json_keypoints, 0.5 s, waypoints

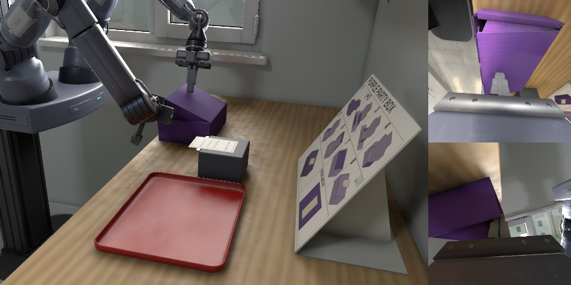R 472 -71 87, -7 94 -34, -98 -1 20, 2. L 518 58 137, 1 -37 -93, 100 1 1, 0. Base. Camera 865 -1086 437, -20 90 -38, 97 24 5
{"right": {"points": [480.6, -183.7, 127.7, 482.2, -71.1, 85.0, 460.9, -71.2, 89.3]}, "left": {"points": [516.9, 103.0, 247.8, 528.2, 58.2, 136.6, 508.2, 58.0, 136.5]}, "base": [0.0, 0.0, 0.000]}

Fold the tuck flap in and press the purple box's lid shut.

{"right": {"points": [479.5, -183.8, 128.0, 484.4, -70.9, 84.5, 452.7, -71.1, 92.8]}, "left": {"points": [515.7, 103.4, 246.5, 527.8, 58.6, 135.4, 507.8, 58.2, 135.2]}}
